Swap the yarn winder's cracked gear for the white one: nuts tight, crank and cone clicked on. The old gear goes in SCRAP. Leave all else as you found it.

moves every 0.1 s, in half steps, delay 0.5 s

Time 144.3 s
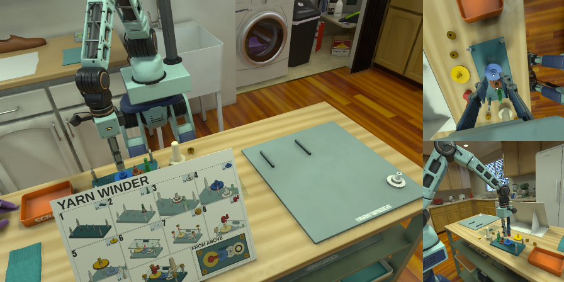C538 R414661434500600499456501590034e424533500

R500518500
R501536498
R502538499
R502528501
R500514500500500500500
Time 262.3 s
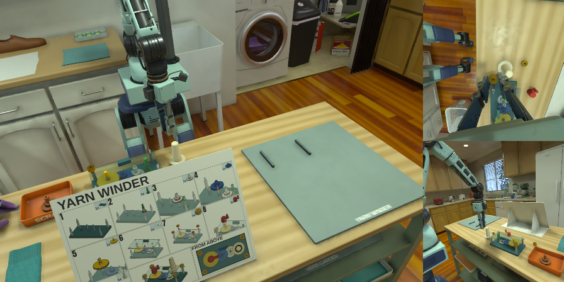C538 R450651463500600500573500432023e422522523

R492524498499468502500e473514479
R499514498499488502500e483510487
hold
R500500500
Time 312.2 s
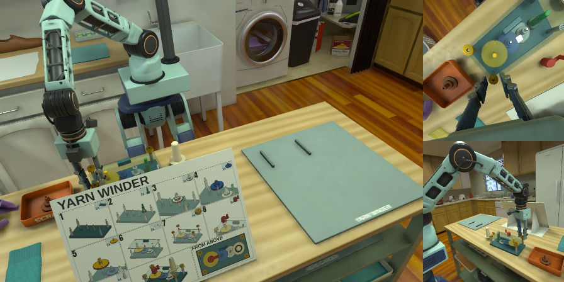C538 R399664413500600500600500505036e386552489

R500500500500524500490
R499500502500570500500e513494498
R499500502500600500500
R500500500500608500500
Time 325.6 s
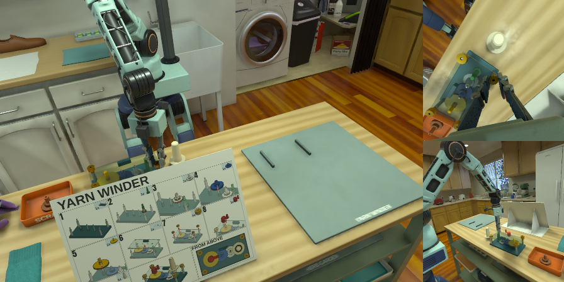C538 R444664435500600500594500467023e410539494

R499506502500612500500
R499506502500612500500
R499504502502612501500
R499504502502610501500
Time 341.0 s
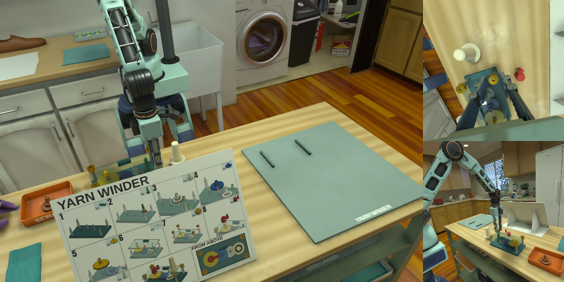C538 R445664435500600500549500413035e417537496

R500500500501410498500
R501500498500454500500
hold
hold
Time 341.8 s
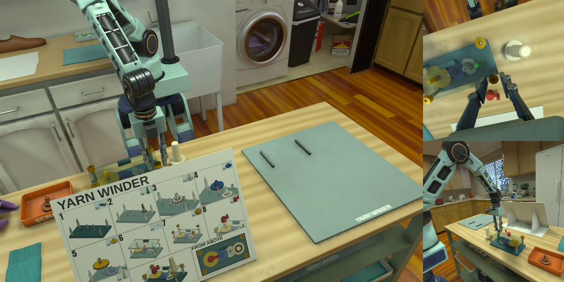C538 R444664435500600500592500539035e403542493

R500504500
hold
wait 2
R500500500500500500481
hold
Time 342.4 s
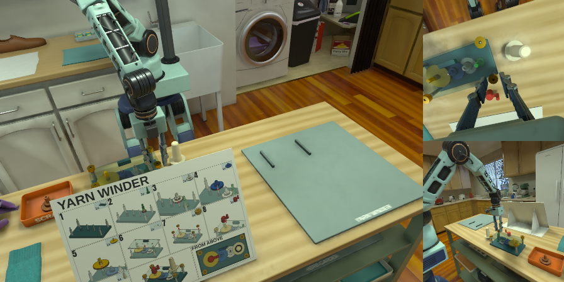C538 R445664435500600500592500539035e404542492

hold
hold
hold
hold
R500500500500520500500
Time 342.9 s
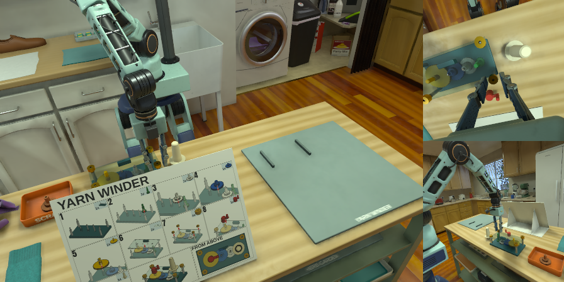C538 R445665435500600500592500539033e404542492

R500500500500564500490
R500500500500598500500
R501500502500608500500
R501500502500610500500
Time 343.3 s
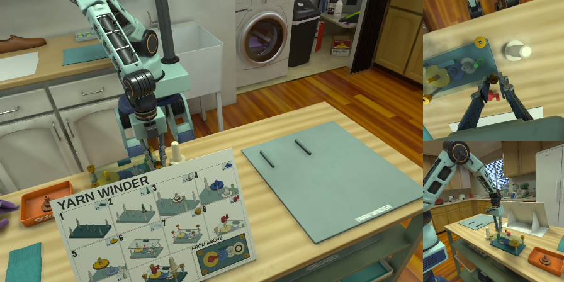C538 R444665435500600500592500539024e404542492

R502500501500612500500
R502500501500610500500
R502500501500610500500
R502500501500610500500
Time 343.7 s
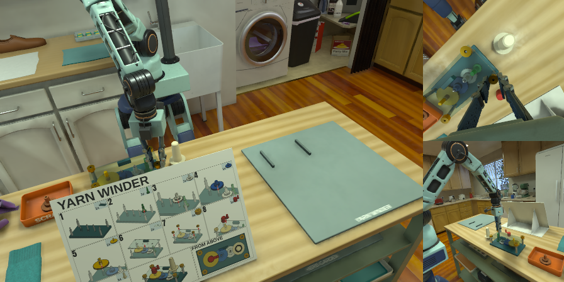C538 R444665435500600500599500488024e408540493

R502500501500610500500
R502498501500612500500
R504498499500612500500
R502498499500610500500
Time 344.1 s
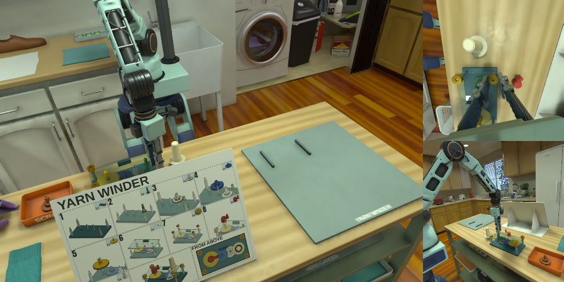C538 R444665435500600500557500418024e415537495

R502498499500610500500
R503498497500608500500
R503498497500610500500
R503498497500610500500
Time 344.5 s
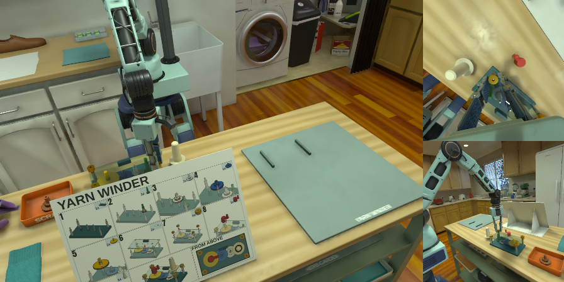C538 R444665435500600500478500403024e422536497

R501498498500610500500
R501498498500612500500
R501498498500612500500
R501498498499610502500
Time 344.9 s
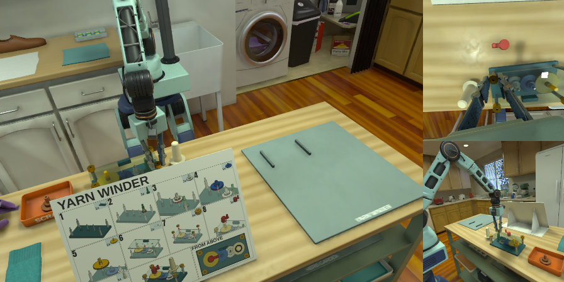C538 R444665435500600500412500452024e430535498

R501498498499612502500
R499498498499612502500
R499498498499610502500
R498498499499610502500
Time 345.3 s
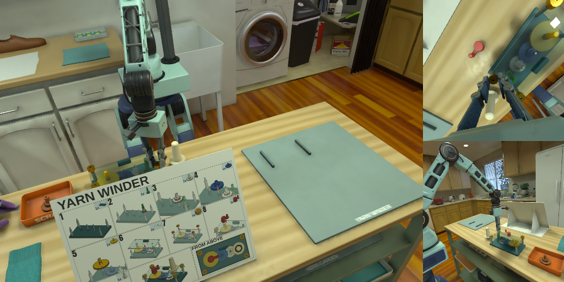C538 R444665435501600500405500532024e436535500

R498498499499610502500
R498498499500612500500
R498498499500612500500
R498498499501610502500
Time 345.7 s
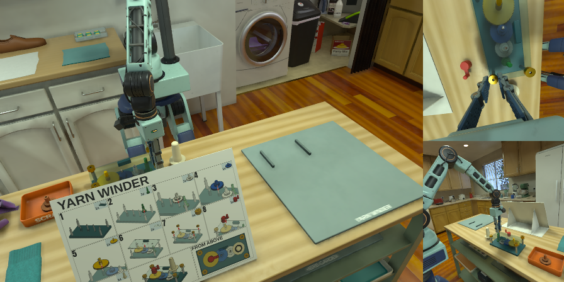C538 R445665435500600500461500592024e443536501

R498498501501610502500
R499498502500612500500
R500498500500612500500
R500498500500590500500
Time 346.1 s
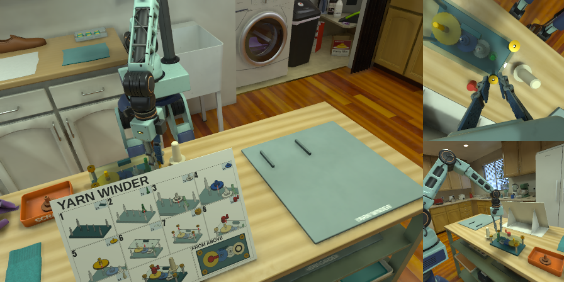C538 R445665435501600500542500591024e451538502

R500498500499550502500
hold
hold
hold
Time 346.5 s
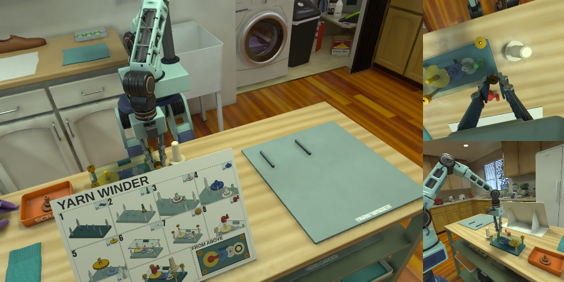C538 R444665435500600500595500531024e459541503

hold
hold
hold
R499498502
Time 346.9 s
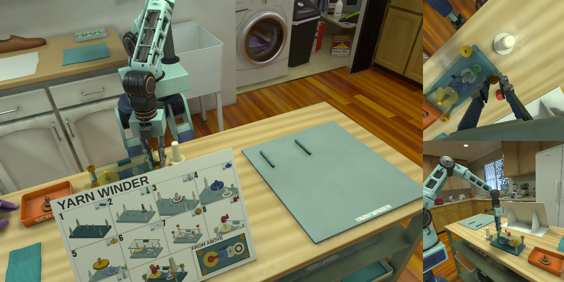C538 R444665435500600500600500499024e463543504

hold
hold
R499498502500500500514
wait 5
R500492500500486500500
R500474500500452500500
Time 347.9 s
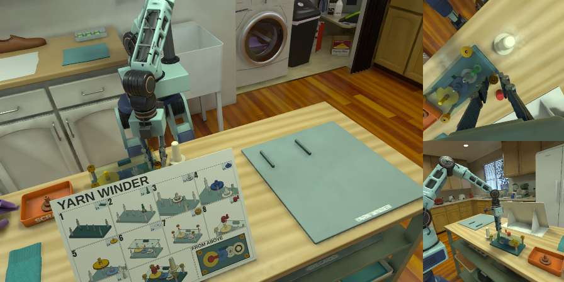C538 R444664435500600500600500499035e463543504

R500464492500424500500
R501466477500408500500
R501478463500400500512
R499496454502400501500
R499508449502400501500
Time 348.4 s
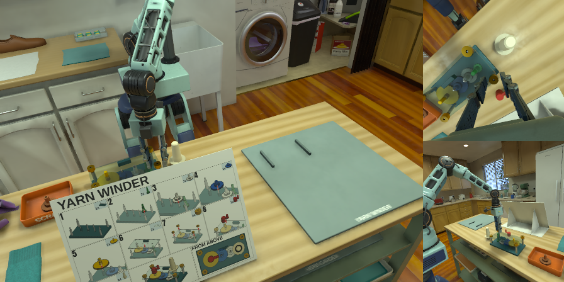C538 R444664435500600500600500504038e463543505

R497512447501400498500
R497512449499400498500
R497516449498398499500
R499520456498406499500
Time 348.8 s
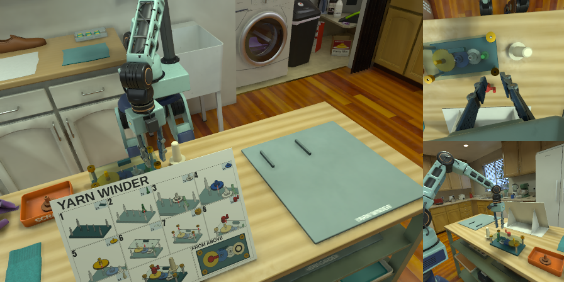C538 R444657431500600499577501564038e456539504

R500526471498426499500
R498524485498454499500
R500514494
R501506498500496500500
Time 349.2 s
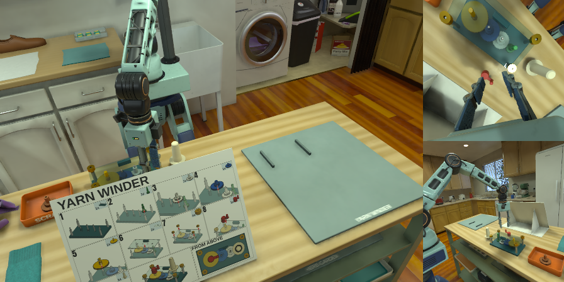C538 R444659420500600500512500599050e449544494

hold
hold
R500500500
hold
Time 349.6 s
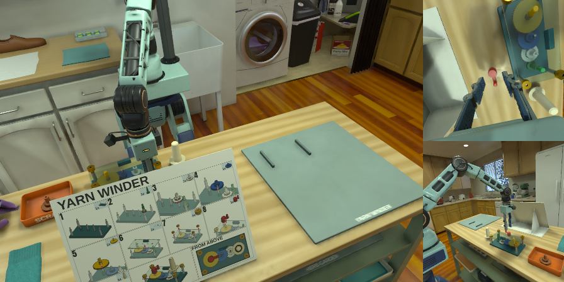C538 R443664413500600500457500590050e445548488

hold
hold
R501500498
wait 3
R501520502
R503540503500502500500
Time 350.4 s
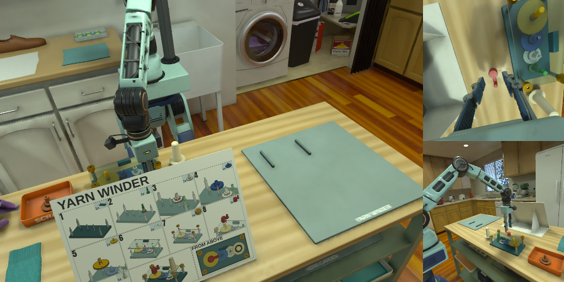C538 R444665412500600500456500590050e445549487

R504552501
R502554499
R501544498
R501528498
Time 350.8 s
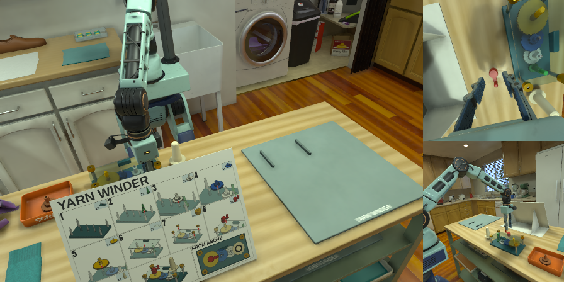C538 R444665412500600500456500590050e445549487

R500514500
hold
hold
R498498499500500500472
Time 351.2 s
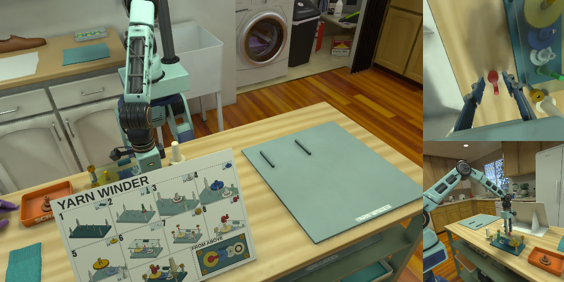C538 R444677412500600500457500590050e446554483

hold
hold
hold
hold
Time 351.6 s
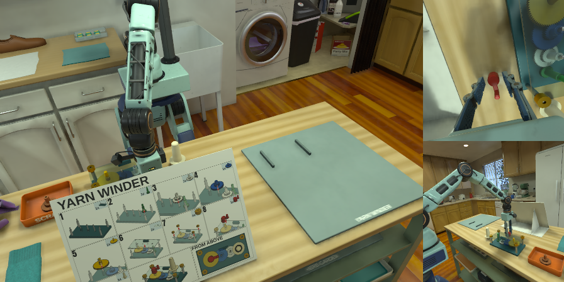C538 R444679412500600500456500590050e446556482

hold
R502498501
R502486501500500500490
R500474500
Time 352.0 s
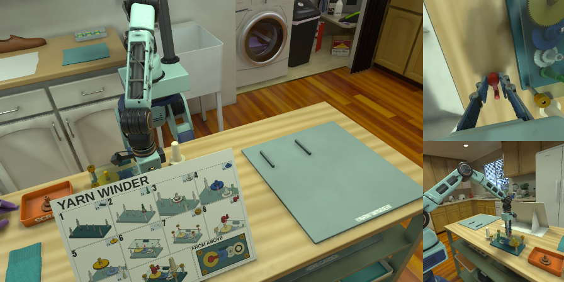C538 R444679412500600500456500590030e446556482

R500472500
R500478500
hold
R500496500
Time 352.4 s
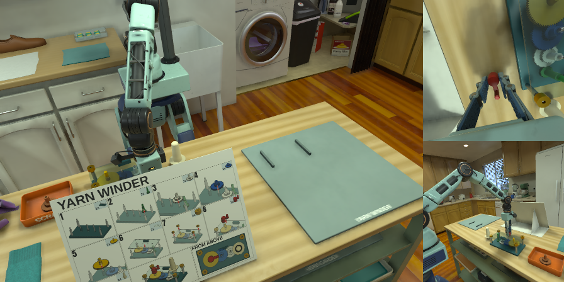C538 R444679412500600500456500590029e446556482

hold
hold
R495480503
R486458506
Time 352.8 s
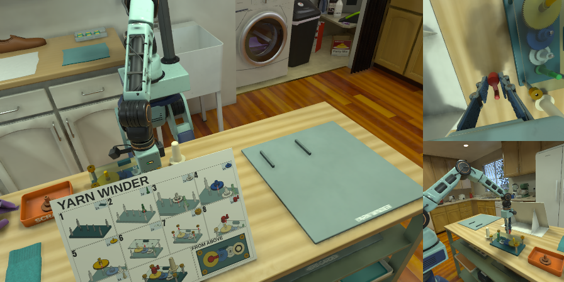C538 R444673412500600500457500590029e446553484

R461440517
R434438530
R416448535
R410460535
R408470535
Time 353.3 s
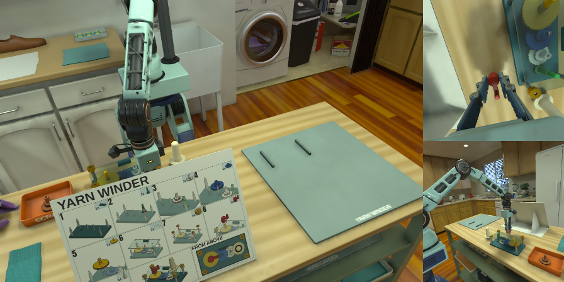C538 R444672412500600500456500590029e446552485

R406476534
R411484531500502500500
R418494529
R446510519
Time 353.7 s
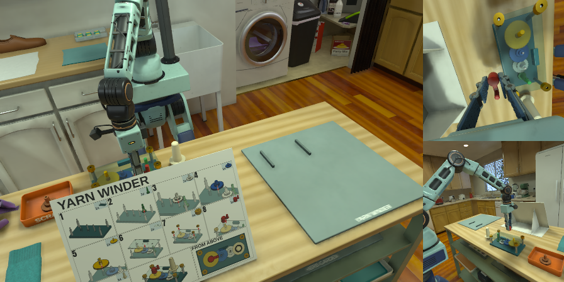C538 R431659418500600499456501590029e439542492

R474522509
R493522502
R500512500
hold
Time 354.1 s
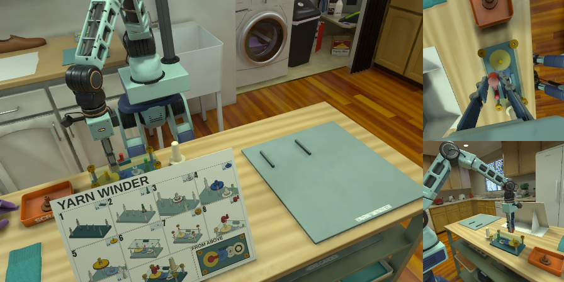C538 R411654425500600499457501590029e430536497

hold
hold
R500504500
R498510499
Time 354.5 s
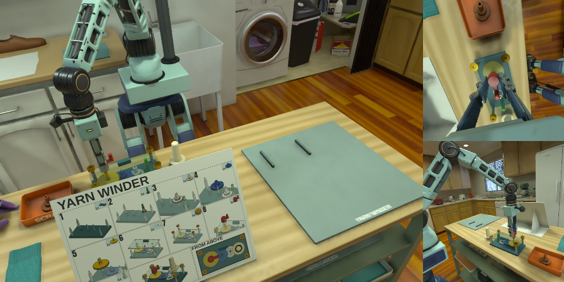C538 R403657428500600500457500590029e427536496

R498516499
R500516500
R500510500
R500504500
hold
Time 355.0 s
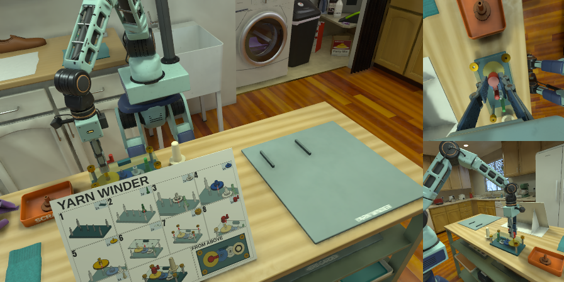C538 R404658428500600499457501590029e427537496

hold
R500508500
R500518500
R498518499
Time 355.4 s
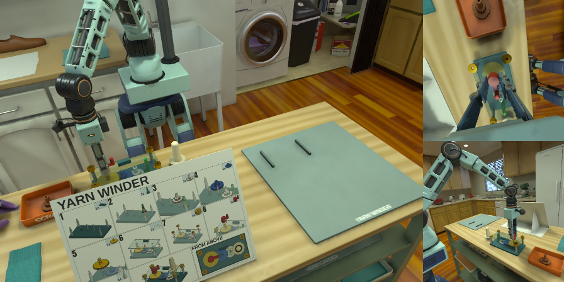C538 R403661428500600500457500590029e427538494

R498512499
hold
R501510498
hold
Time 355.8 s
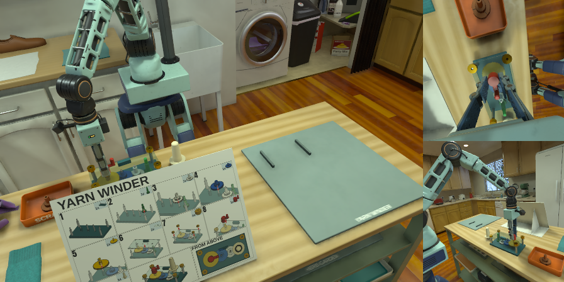C538 R403662428500600499457501590029e427538494

hold
R498502499
R498496499
R498494499
hold
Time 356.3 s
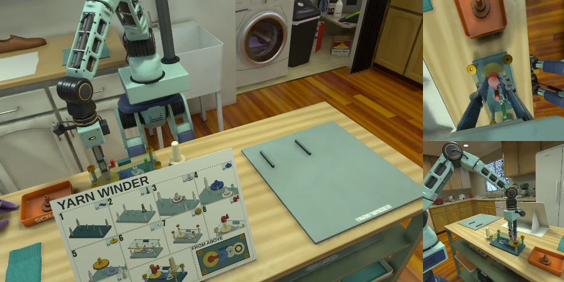C538 R403663428500600500457500590029e427539493

hold
R498502499
R500508500500500500515
R500508500500500500514
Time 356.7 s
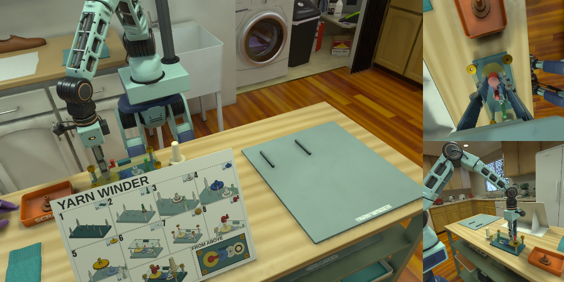C538 R403663428500600500457500590029e426539493

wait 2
R500496500
R500476500
R501452502
R505424504
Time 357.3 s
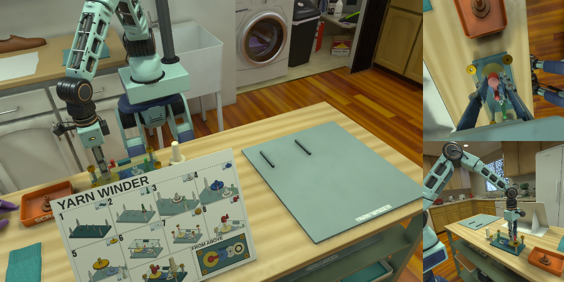C538 R403664428500600500457500590036e426539493

R513410506500496500510
R544430520500492500500
R575458535500490500500
R593484545502488501500
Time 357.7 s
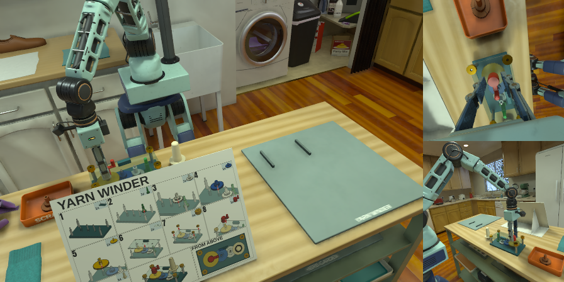C538 R403662428500600500457500590043e426538494

R599496547502488501500
R598502549502488501500
R598502551500488500500
R596504550501488498500
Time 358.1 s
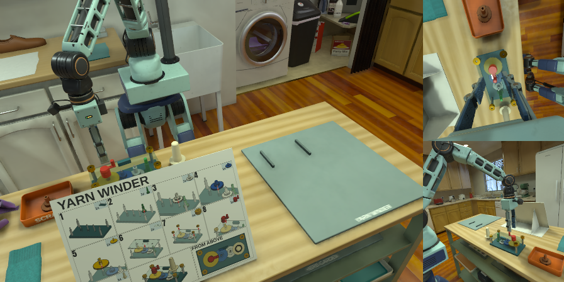C538 R408646430501600499455501589053e428531504

R594508547502488499500
R590518542502488501500
R583526538500490500500
R556530528501492498500
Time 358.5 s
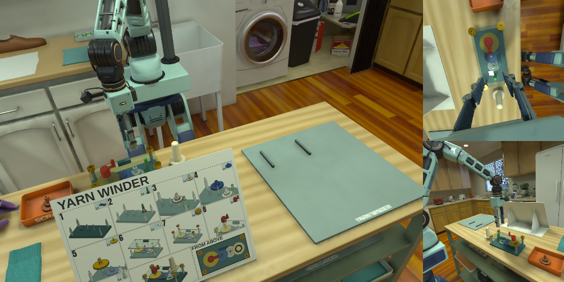C538 R428644440500600499447501585053e433526515

R527532514
R509524505501498498500
R502514501
R500504500
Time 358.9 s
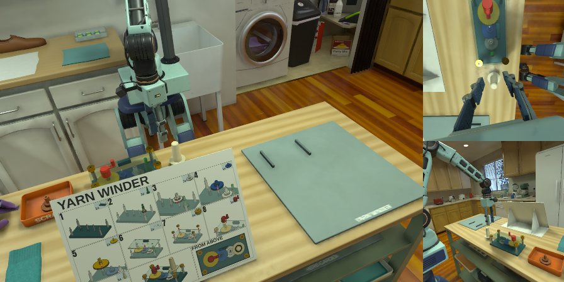C538 R449646450499600499439500580053e437524521

hold
hold
R500522500
R502544501
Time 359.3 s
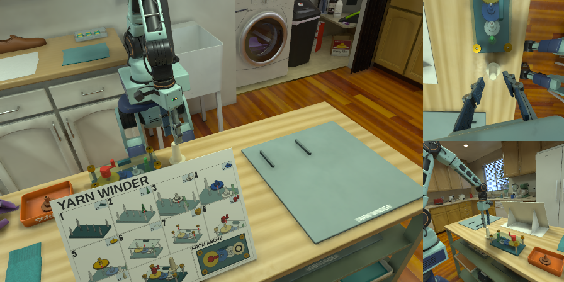C538 R457652454500600499436500577053e440525520

R502558501
R502558501
R499548502
R500534500
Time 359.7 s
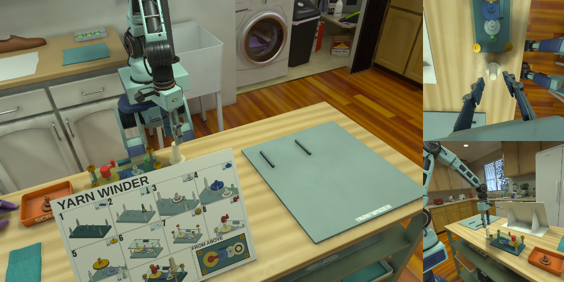C538 R457653454500600499436501577053e441525520

R500516500
hold
hold
R500500500500500500469
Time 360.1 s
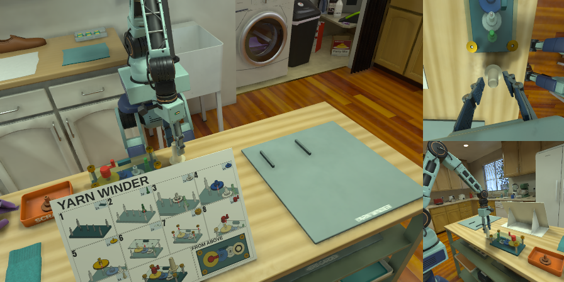C538 R457665455500600500436500577053e444529513

hold
hold
hold
hold
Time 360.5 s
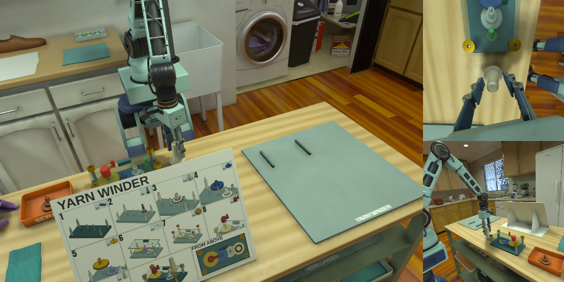C538 R457668455500600499436501577053e445531510

hold
R500498500
R500486500500500500490
R500472500
